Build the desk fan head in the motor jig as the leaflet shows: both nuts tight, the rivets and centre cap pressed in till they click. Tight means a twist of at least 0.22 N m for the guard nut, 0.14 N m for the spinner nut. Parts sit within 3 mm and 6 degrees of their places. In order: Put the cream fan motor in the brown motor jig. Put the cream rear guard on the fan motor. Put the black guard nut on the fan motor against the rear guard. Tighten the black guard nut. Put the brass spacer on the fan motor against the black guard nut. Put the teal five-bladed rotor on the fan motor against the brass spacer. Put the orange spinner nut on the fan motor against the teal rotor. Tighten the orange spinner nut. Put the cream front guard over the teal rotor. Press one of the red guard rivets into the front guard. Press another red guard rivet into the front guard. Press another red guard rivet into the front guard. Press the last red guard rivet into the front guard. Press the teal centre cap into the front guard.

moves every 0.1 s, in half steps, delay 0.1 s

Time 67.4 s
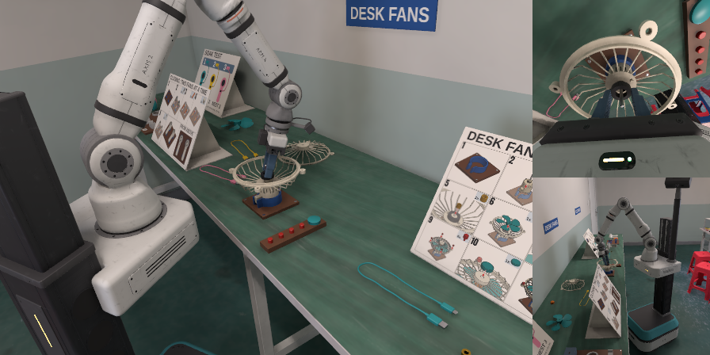C527 R484622499470595496511499401035e454491474

R499504498
R499504498
hold
R500502500
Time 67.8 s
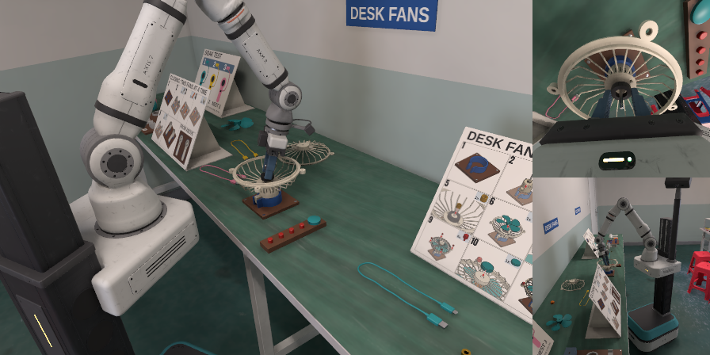C527 R484623499470595496511500401035e454491474

hold
hold
R500502500
R500502500
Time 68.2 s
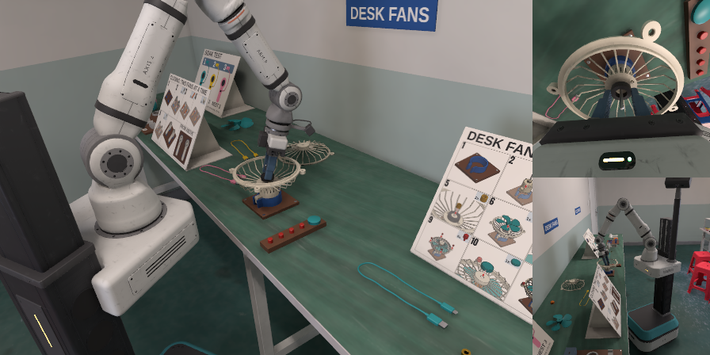C527 R484623499470595496511500401035e455491474

R500504500
R501506502
R499506503
R500500500
